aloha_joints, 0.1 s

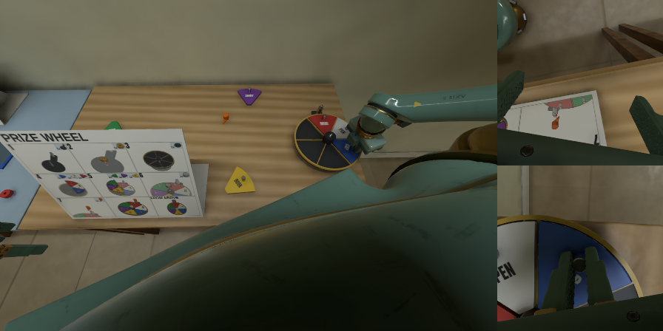R joints 71 96 -106 125 -150 80 -63, 249 -499 57, -3 -29 -96, -99 13 0, 13. L joints 16 89 -27 112 108 -88 1, 352 471 126, 0 0 -100, 74 67 0, 110. Torso joints 354. Base. Camera 116 -25 568, 39 -17 -90, -40 -91 0
[0.271, 1.550, -0.476, 1.949, 1.886, -1.534, 0.014, 1.00, 1.237, 1.667, -1.845, 2.176, -2.624, 1.404, -1.101, 0.11, 0.354, 0.000, 0.000, 0.000]

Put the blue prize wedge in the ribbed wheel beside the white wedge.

[0.271, 1.551, -0.476, 1.949, 1.887, -1.534, 0.014, 1.00, 1.237, 1.666, -1.845, 2.176, -2.624, 1.404, -1.100, 0.22, 0.354, 0.000, 0.000, 0.000]
